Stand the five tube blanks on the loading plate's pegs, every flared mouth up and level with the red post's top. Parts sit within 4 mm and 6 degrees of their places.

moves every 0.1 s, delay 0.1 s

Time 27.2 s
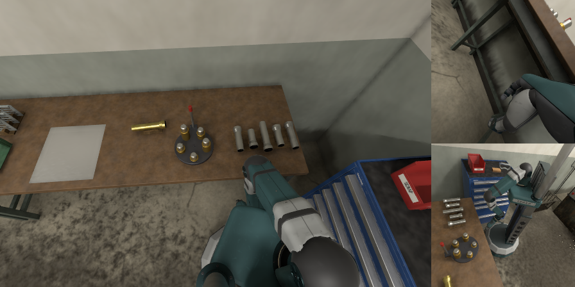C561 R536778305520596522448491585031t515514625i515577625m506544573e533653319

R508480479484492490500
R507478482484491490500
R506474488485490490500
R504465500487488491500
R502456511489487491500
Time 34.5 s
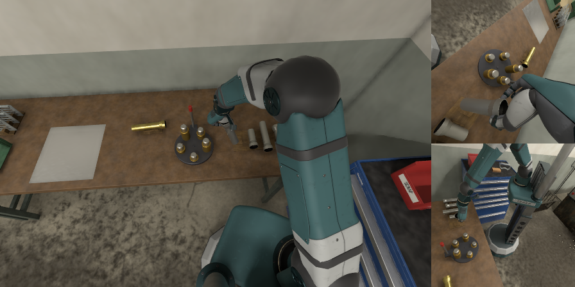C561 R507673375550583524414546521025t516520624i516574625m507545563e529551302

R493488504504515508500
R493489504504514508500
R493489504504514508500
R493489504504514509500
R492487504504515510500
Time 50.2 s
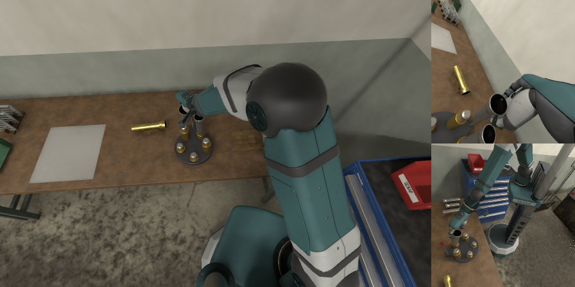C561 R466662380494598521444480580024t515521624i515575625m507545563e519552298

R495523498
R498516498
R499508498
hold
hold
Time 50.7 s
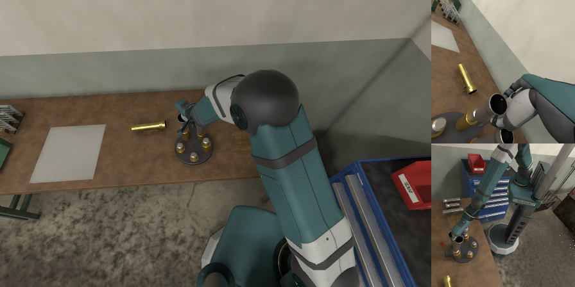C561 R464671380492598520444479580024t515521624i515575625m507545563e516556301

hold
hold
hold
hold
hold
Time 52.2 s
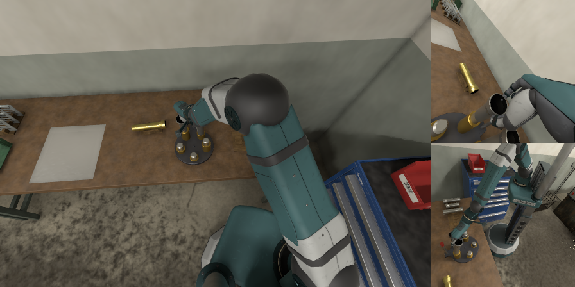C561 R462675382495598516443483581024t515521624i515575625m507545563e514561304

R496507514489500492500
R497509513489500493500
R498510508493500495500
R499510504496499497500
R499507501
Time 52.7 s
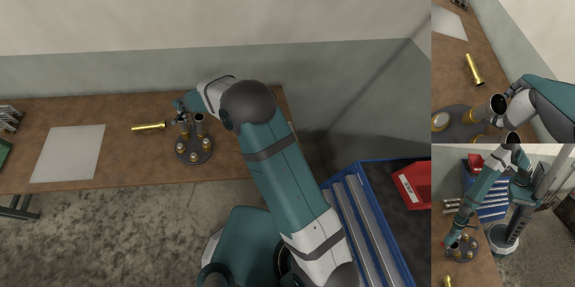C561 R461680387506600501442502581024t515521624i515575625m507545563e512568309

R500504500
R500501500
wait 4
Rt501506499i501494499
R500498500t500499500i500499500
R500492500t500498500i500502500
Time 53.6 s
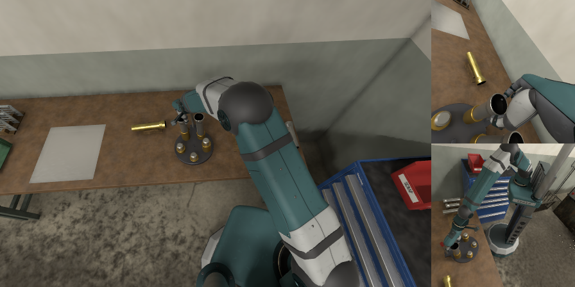C561 R461682387506600501442503581024t515521624i515576625m507545563e512569309

R501482500t500496500i500504500
R506475498500499498500t500491500i500508500m500499503
R513475496499497496500m500499506
R522481495499494493500t500494500i500503500m500500507
R532489494499490489500t500498500m500500506
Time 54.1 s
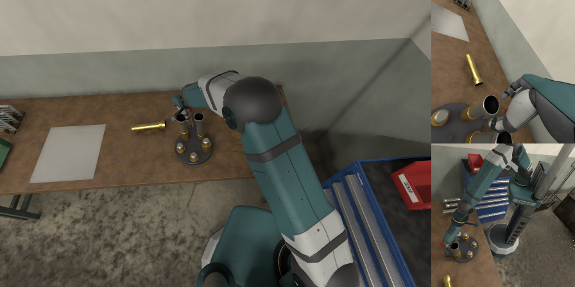C561 R464672386509600501440505580036t515512624i515583625m507544567e515561306

R541494493498488487500m500500506
R545496493497488487500
R547498493497488487500
R547500492496487487500
R548506491495486488500
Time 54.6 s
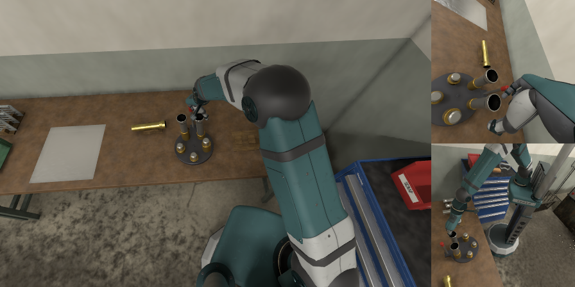C561 R487669382531595502427522565037t515511624i515583625m507544574e524555304

R549514491495486488500
R550520491495486489500m500500501
R550522490494486490500
R551523490493486490500
R551523490493486491500
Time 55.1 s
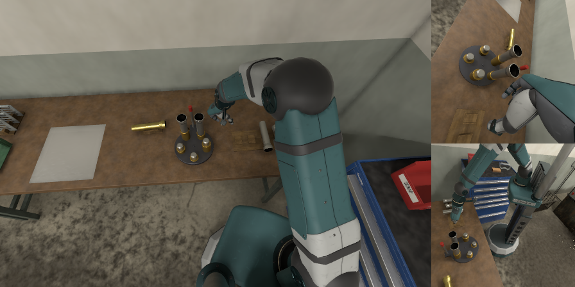C561 R512677377549587504420543542037t515511624i515583625m507544574e531556308

R551523490492487492500
R552523490492487493500
R552523491492487494500
R551524490492487495500
R550523491491487496500
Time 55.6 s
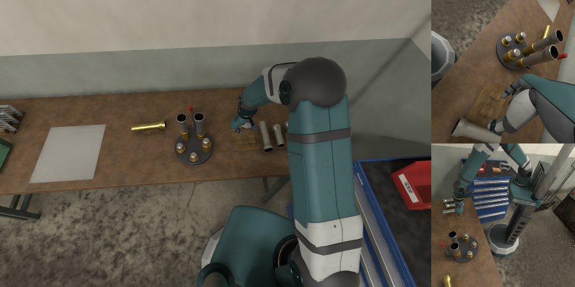C561 R539690372558581506419557515037t515511624i515583625m507544575e541562315

R548521491491488497500
R542517493493490499500
R532513494495493499500
R520509497497496500500
R509505498
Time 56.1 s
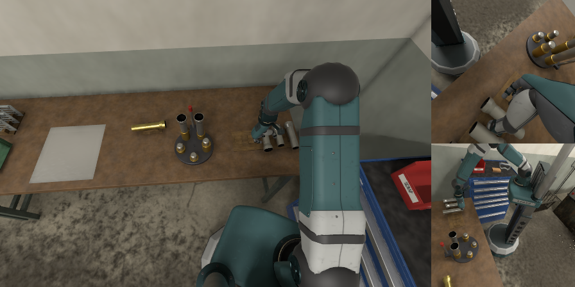C561 R560699369560580507421560493037t515511624i515583625m507544575e551568320

R503502499
R500500500500501500500
hold
hold
hold
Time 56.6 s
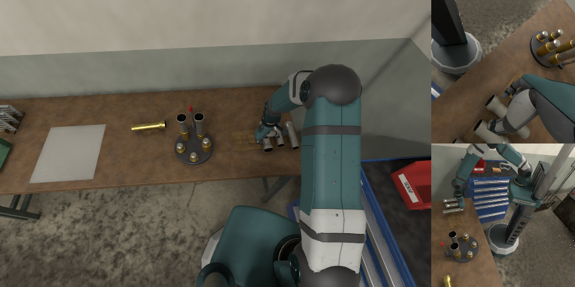C561 R562700368560580506421560493037t515511624i515583625m507544575e552569320

R500504500
R499510500
R497520500500499500500
R496526501
R498528501
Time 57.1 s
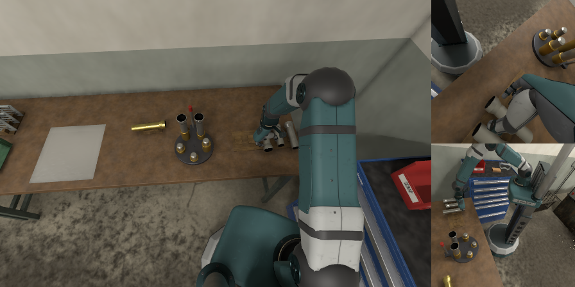C561 R561707369560580506421560492037t515511624i515583625m507544575e551574323

R501526501
R505522501500501500500
R508517501500502500500t500505500i500495500
R507511500
R504507500501501500500i500495500
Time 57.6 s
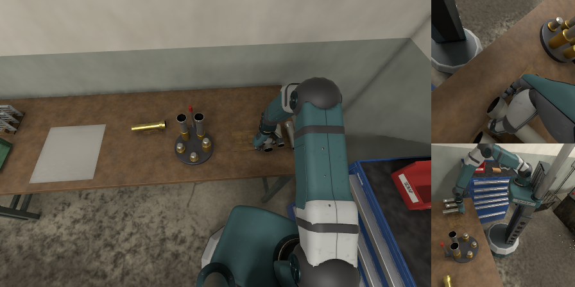C561 R563718369560580505420560493033t515514624i515579625m507544575e553583326

R502504500t500504500i500495500
Rt500504500i500495500
Ri500495500
R500499500t500501500i500498500
Rt501508499i501492499m500500498
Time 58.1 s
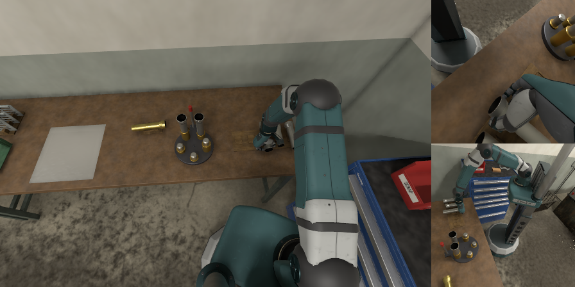C561 R563719369560580505420560494028t515517625i515576626m507544575e553583327

Rt501514497i502486497m500500497
Rt501516497i502484497
Rt501517497i502482496m500500497
R499499500m500500497
R498497500m500500497
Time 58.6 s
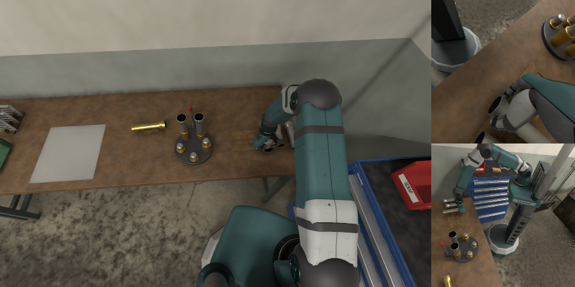C561 R563718369560580505420560494026t515518624i516574625m507544570e553583326

R496494500500499500500m500500497
R492490500500498500500
R488484501500497500500m500500497
R482477505500496500500
R478471510499495500500m500500497
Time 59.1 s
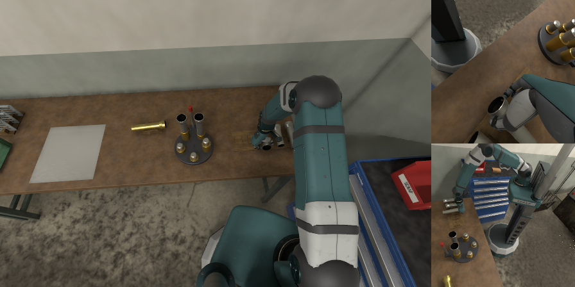C561 R558712370560580508421560491026t515518624i515574625m507544566e550578325

R477469514500495500500
R477469517500495500500
R476470522500495500500m500501498
R477471527500496500500
R480470527501499500500
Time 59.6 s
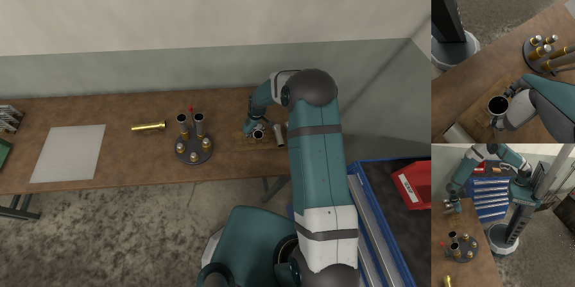C561 R546696381559580513422560484026t515519624i516574625m507545563e543573322

R484466524503502500500
R488460521504505501500
R491456518506508501500
R491458513507510502500
R489462507508511502500
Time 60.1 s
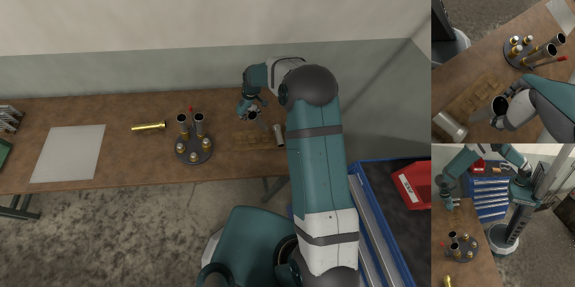C561 R539676391559580513420560497026t515519624i516574625m507545563e541566317

R486470500508512503500
R482477494509512504500
R479484489509512505500
R478487486509512505500
R478488486509512506500
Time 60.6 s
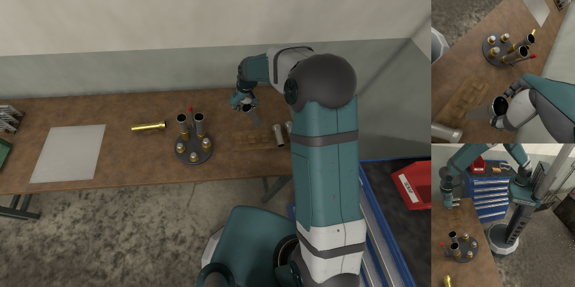C561 R529665388556582513418552523026t516519624i516574625m507545563e538554308

R478488487509512507500
R478488487509512508500
R478487487508512508500
R478486486508512509500
R477486485508512510500
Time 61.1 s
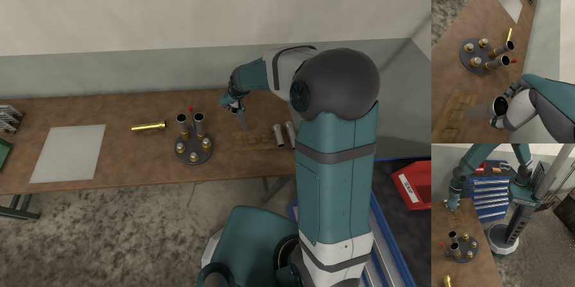C561 R517659381546587515420534548026t516519624i516574625m507545563e536545297

R476487486508511511500
R476487486508511512500
R477488486507510512500
R478489487506509512500
R482491489505508511500
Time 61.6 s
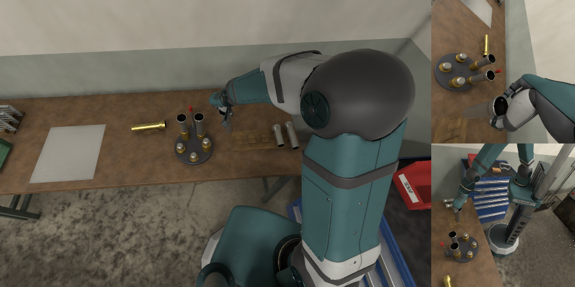C561 R504653374530593520426510566026t516519624i516574625m507545563e535539288

R486492491504506509500
R491494494502503506500
R495496496501502503500
hold
R499499499
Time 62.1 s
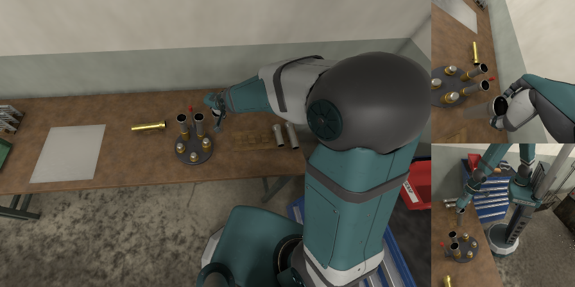C561 R500651371522595522430500571026t516518624i516574625m507545563e535537284

hold
hold
R498499497500500501500
R495500493501501502500
R489502487501501504500
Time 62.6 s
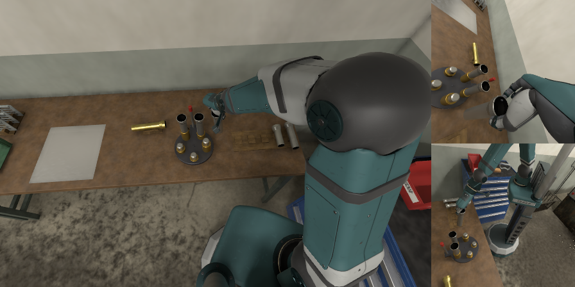C561 R498651370521595522430499572026t516518624i516574625m507545563e534537284

R483505481501501506500
R477508473501501509500
R472512467501501511500
R472518466501501511500
R474524468500500510500
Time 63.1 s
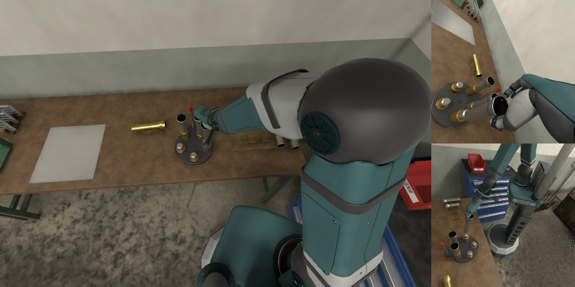C561 R486657357506597523433487573026t516518624i516574625m507545563e530537282

R477528473500499508500
R481528479500499506500
R487524485500499504500
R491518490500499502500
R496511495
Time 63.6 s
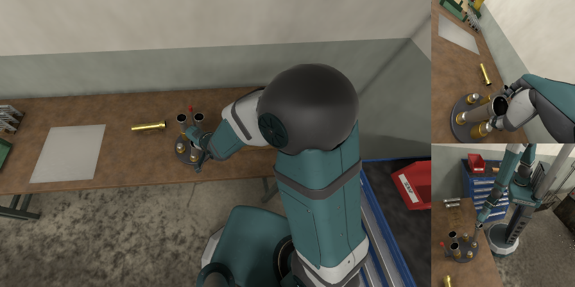C561 R478670347497597523433481572026t516518624i516574625m507545563e522543288

R498505497500499500500
hold
R500499499
hold
Rt502517497i501483497
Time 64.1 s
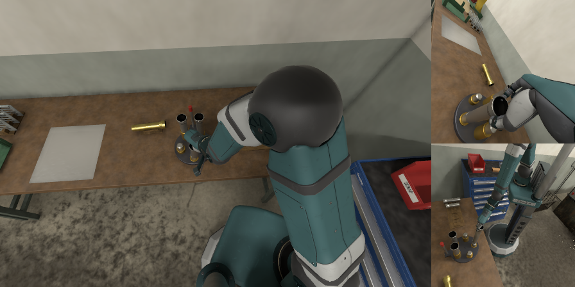C561 R477672346497597523433481571026t516518624i516574625m507545563e520544289

hold
hold
hold
hold
R501500500
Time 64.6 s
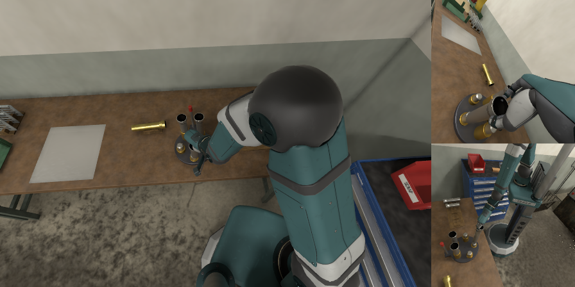C561 R477672346497597523433481571026t517518624i515574626m507545563e520544289

R501502500
R501505501501501501500
R500506502
R499505503
R498503503t499517497
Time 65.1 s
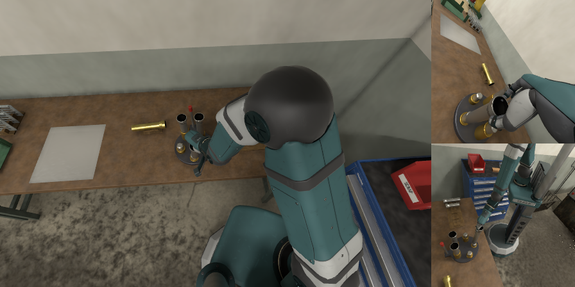C561 R477674347496597524433480572026t517518624i515574626m507545563e519546291

R498502504
R497501505499500499500
R495501508497499497500
R494502510495499495500
R492502513494498494500
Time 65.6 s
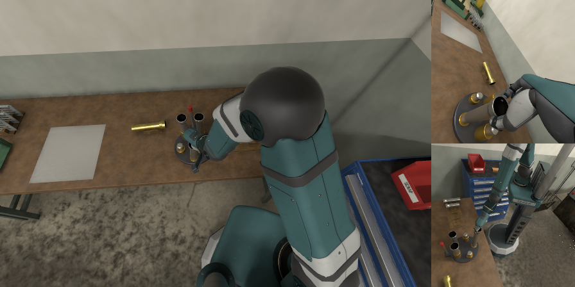C561 R475676350500598520432486572026t515518624i515574626m507545563e518547292

R491503515492498493500
R491504514492498493500
R492506512493498494500
R495509508496498496500
R497510504498499498500
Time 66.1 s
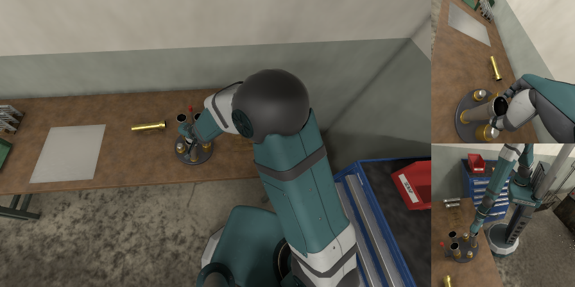C561 R471680356511599508429503570026t515518624i515574626m507545563e516552296

R499507502
R500503501
R500501500500500500500
hold
hold
hold
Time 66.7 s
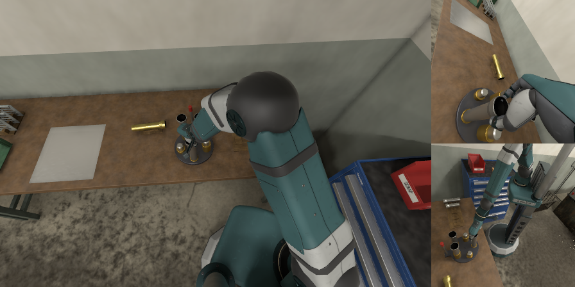C561 R471682357512599507429504570026t515518624i515574626m507545563e515553297

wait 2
Rt500508499i501491499
R501498500t501500500i500499500
R501492500t500498500i500502500
R501482500t500496500i500504500
R505476502500499498500t499493500i500509500m500499503
R513476506499498496500t500494500m500499507
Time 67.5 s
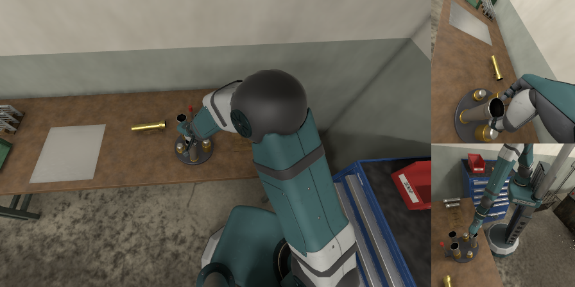C561 R472676357513599507429504570033t515514625i514579626m507545563e517550295

R526485511499496492500t500497500i501504500m500499508
R539497516498494489500m500499507
R547508518497493487500m500500505
R550514520495492486500
R551516521495492487500
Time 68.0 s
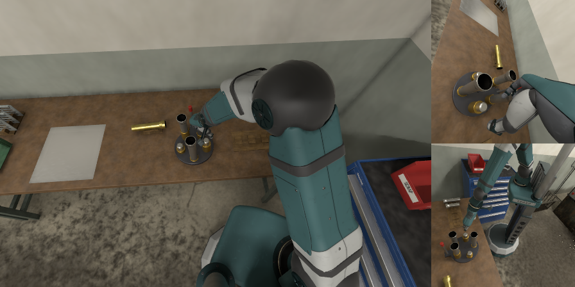C561 R492675365531595505424522562037t515511625i515583626m507543573e524549298

R553516521495492488500
R554515520494491489500m500500501
R554515520493491489500
R553515521492491490500
R552515522492490492500
